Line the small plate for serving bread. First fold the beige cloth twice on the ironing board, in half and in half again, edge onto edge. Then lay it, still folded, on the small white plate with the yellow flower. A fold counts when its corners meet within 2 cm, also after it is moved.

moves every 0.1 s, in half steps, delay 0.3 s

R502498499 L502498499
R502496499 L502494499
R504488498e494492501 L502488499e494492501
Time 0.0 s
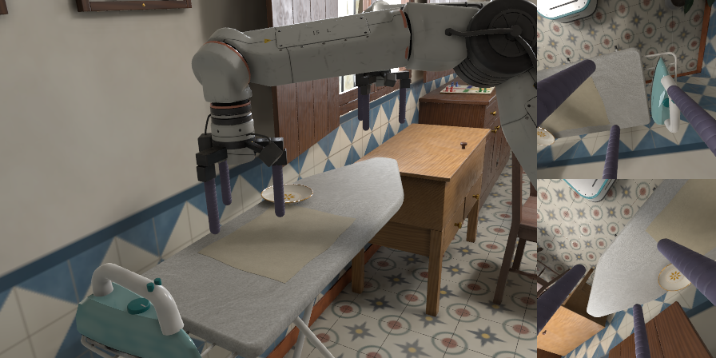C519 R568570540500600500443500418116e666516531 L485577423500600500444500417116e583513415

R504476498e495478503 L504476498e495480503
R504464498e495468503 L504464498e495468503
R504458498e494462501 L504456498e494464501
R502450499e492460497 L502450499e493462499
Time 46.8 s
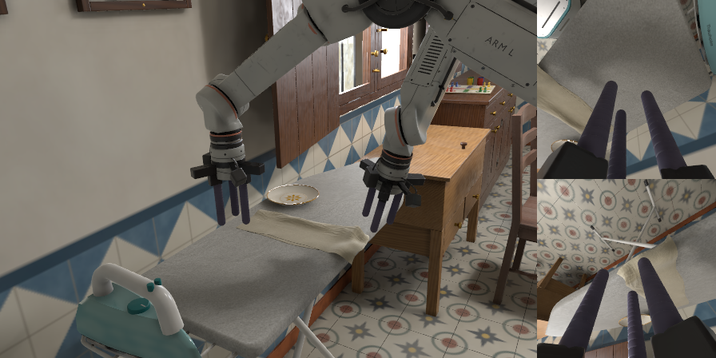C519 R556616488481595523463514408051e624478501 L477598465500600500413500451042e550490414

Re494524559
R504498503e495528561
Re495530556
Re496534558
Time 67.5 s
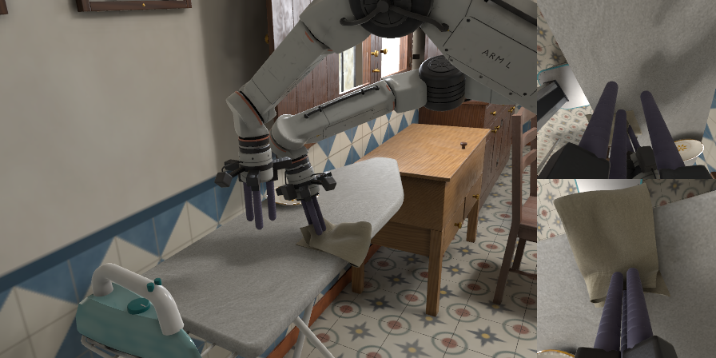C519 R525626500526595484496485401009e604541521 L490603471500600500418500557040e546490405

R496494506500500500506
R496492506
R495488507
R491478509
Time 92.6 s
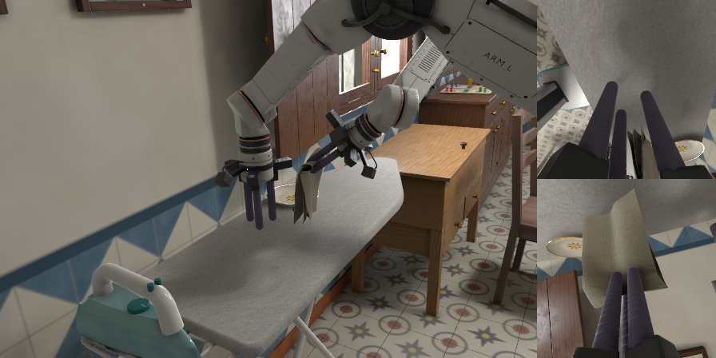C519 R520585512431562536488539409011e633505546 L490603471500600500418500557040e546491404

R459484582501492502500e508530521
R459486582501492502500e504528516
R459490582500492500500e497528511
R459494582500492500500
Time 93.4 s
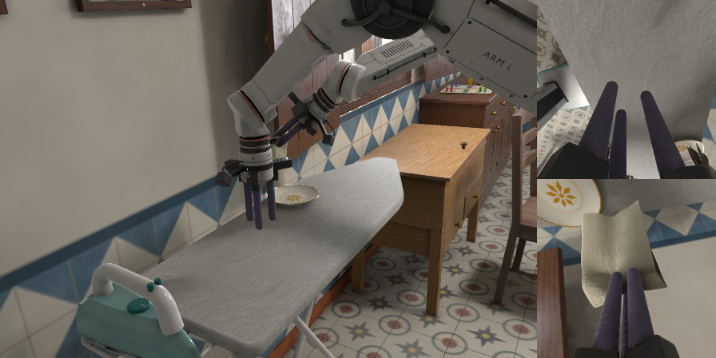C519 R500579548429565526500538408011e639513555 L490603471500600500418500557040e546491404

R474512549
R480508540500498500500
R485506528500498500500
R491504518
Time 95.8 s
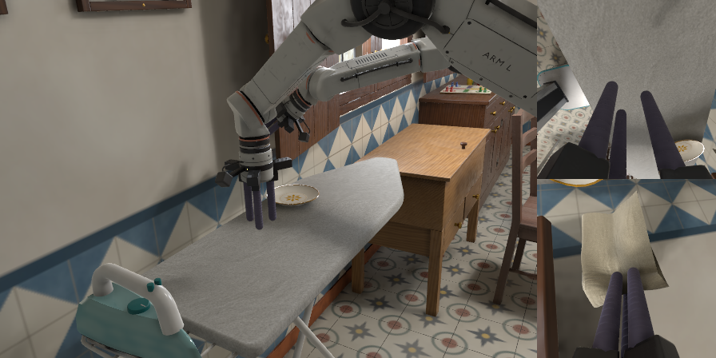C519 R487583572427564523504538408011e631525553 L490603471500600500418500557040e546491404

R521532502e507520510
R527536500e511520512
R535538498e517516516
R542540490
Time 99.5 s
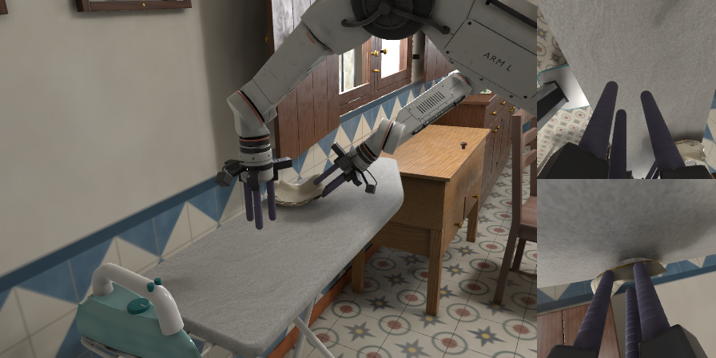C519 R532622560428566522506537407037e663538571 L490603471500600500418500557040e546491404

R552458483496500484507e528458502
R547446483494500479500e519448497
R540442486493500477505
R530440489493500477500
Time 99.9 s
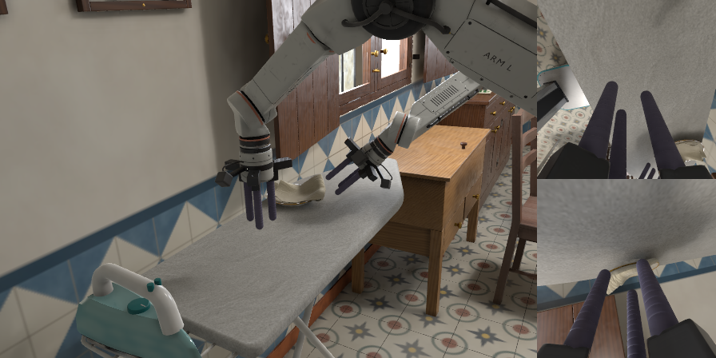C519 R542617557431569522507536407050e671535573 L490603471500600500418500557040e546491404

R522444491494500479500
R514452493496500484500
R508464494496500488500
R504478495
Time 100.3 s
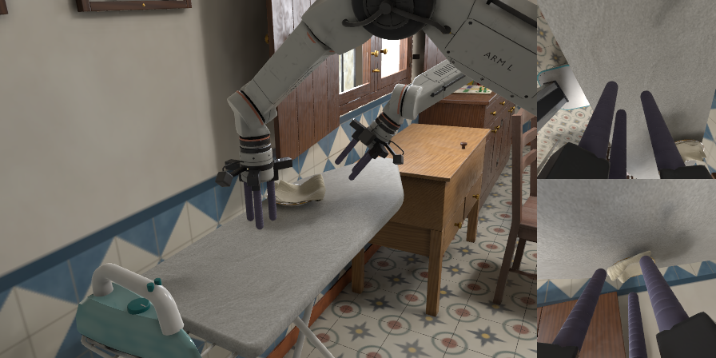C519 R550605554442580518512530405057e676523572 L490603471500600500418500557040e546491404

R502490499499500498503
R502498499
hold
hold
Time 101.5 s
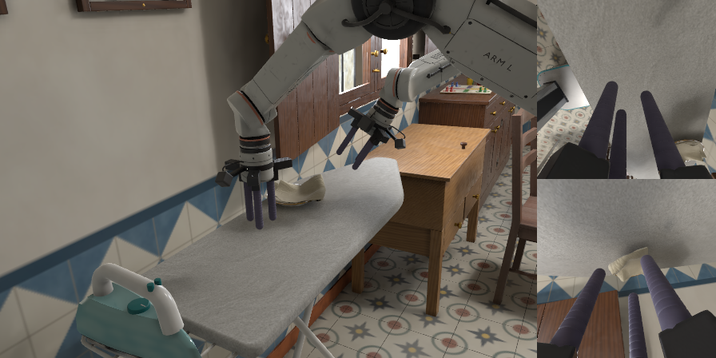C519 R552598554448584516514527405060e676517570 L490603471500600500418500557040e546491404

hold
R499498498500500500496
R480498506501500497500
R456500516499500494490e446504492
R434502525497500490500e426510486
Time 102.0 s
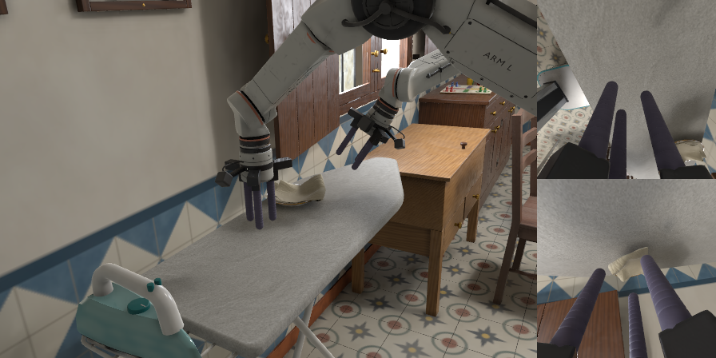C519 R552599554448584516514527405060e676517570 L490603471500600500418500557040e546491404

R421506529496500488494
R418508528496500488500
R423510526497500490500
R429514523498500492493e412534469
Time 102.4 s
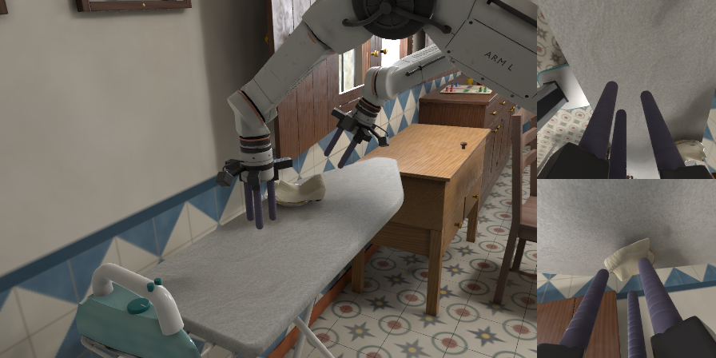C519 R540599558453587515516524404046e666517568 L490603471500600500418500557040e546491404

R431520524499500494500e416544467
R431528524497500495495e415548460
R432544521e417556457
R438562518e425566455
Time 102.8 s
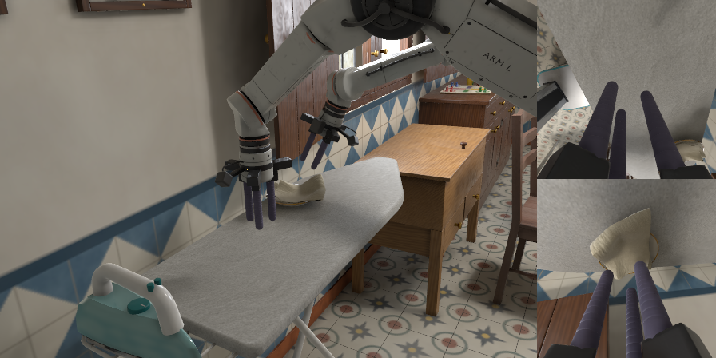C519 R523603564461591512518520404037e647521562 L490603471500600500418500557040e546491404

R456570516e442566462
R475564508e459560472
R491550505
R499538503503502501497
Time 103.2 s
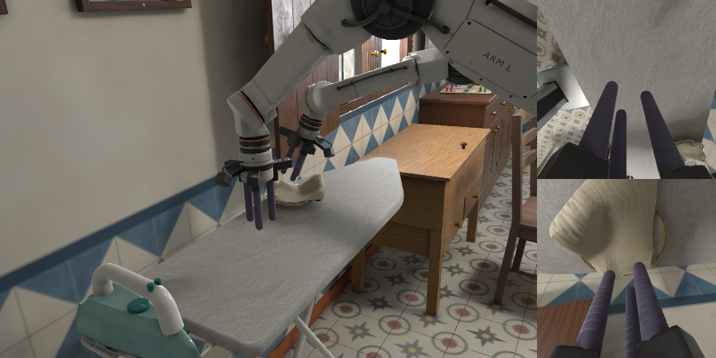C519 R508615569463592510519518403032e630532553 L490604471500600500418500557040e546491404

R503524501
R504518498
R502508499
hold
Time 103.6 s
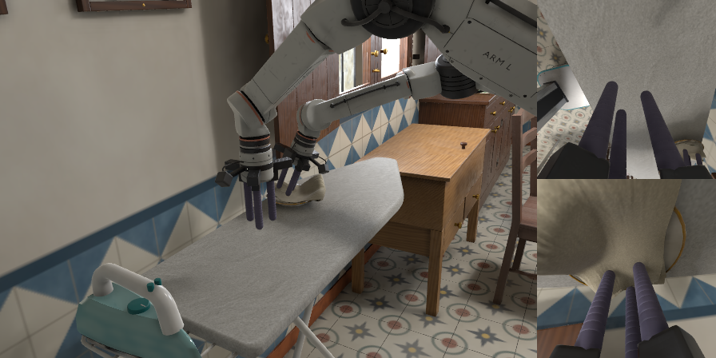C519 R506625570463592511518519403032e624540549 L490603471500600500418500557040e546491404

R501502497500496500500
R500500496
R499500494501496502500
R499500494501494502500
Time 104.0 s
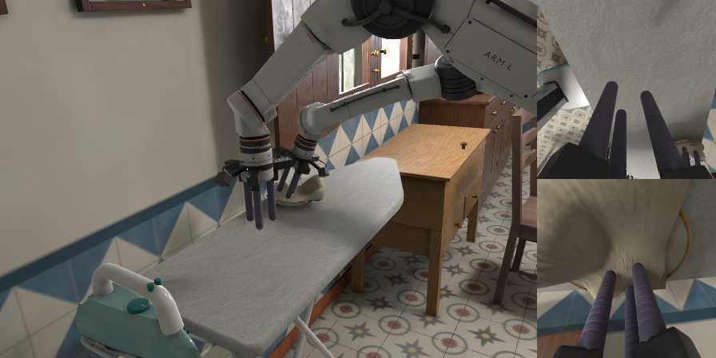C519 R506627570463592512518519404029e624542549 L490603471500600500418500557040e546491404

R499500494500494500500
R499500494500496500500
R500496496500496500500
R503490496
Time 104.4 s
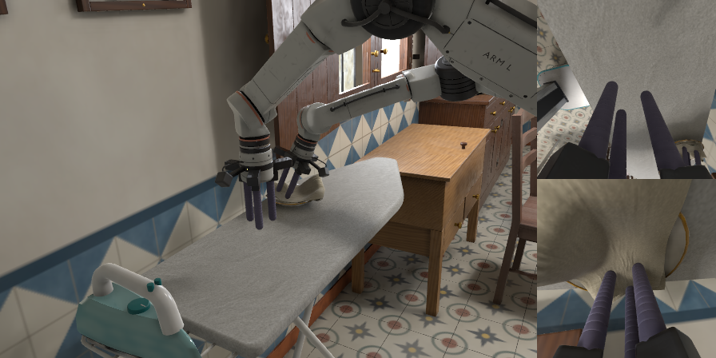C519 R505627569462592510522520404029e624542549 L490603471500600500418500557040e546491404

R505474497
R510452497
R518434495e515472512
R529424492e526464520
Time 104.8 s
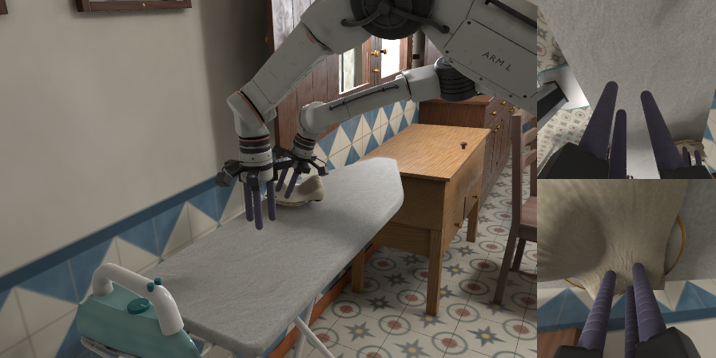C519 R505626569462592509524519405029e624542549 L490604471500600500418500557040e546491404

R546422485e544452529
R563426479500500500508e556446534
R576442477500502500500e565450534
R579456475501504502516e568460533
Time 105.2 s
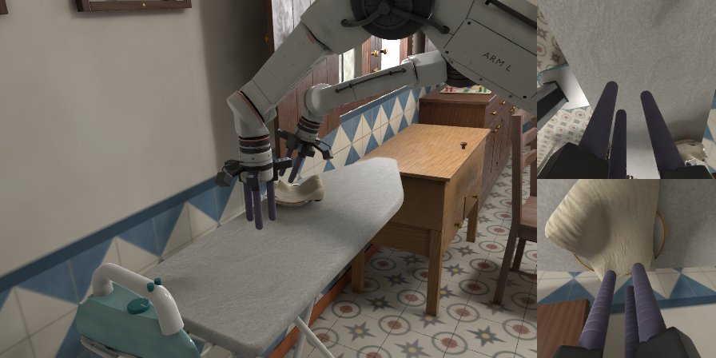C519 R509611567462592510524520405029e629534553 L490603471500600500418500557040e546491404

R585468472500504504500
R589474472500504504507
R585480472500504504500e570478523
R577488474499504503504e561488518
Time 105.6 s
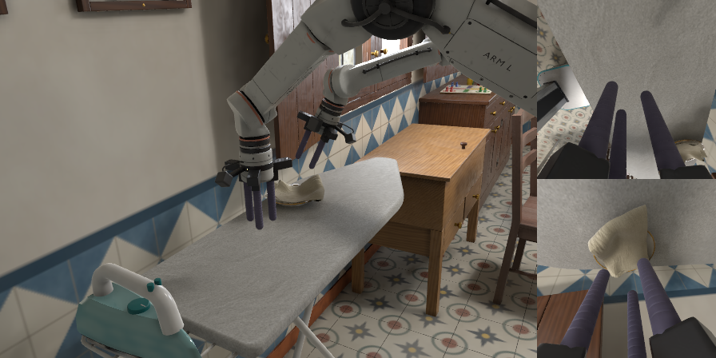C519 R525600562460591511522521405049e645521561 L490603471500600500418500557040e546491404

R562494480501504502500e547492512
R545498484e531498509
R529500490500502500500
hold
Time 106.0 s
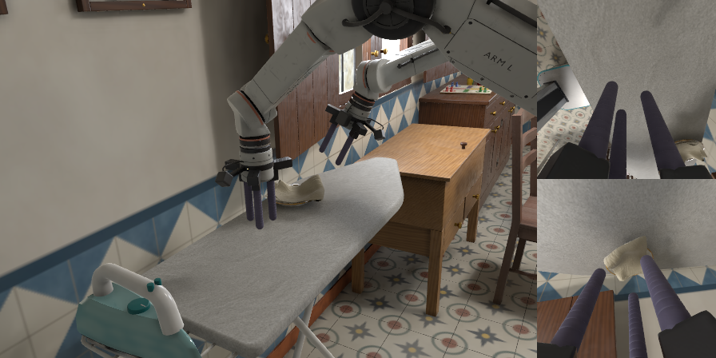C519 R542596557457589513518523404060e663515567 L490603471500600500418500557040e546491404

hold
hold
R501498497
hold
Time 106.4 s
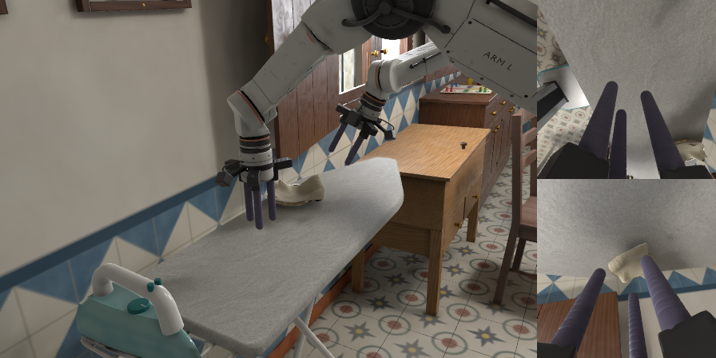C519 R547596555456589514516523404060e668515568 L490603471500600500418500557040e546491404

hold
hold
hold
hold
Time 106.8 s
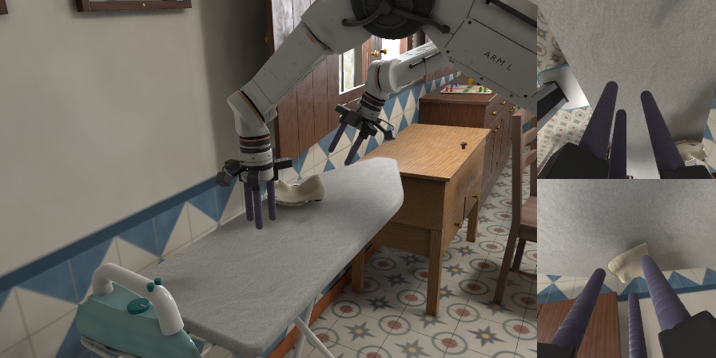C519 R547596555456589514516523404060e668515568 L490603471500600500418500557040e546491404

hold
hold
hold
hold
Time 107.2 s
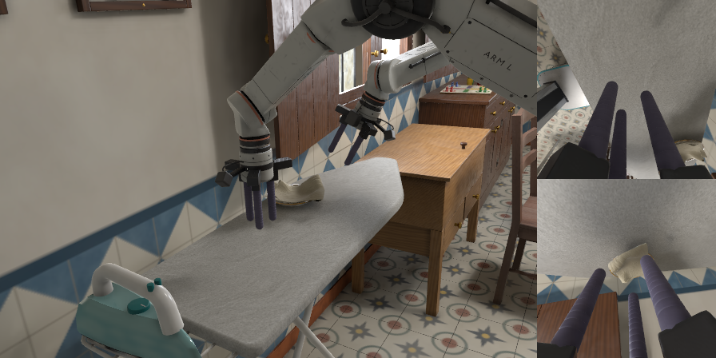C519 R547596555456589514516523404060e668515568 L490603471500600500418500557040e546491404

done
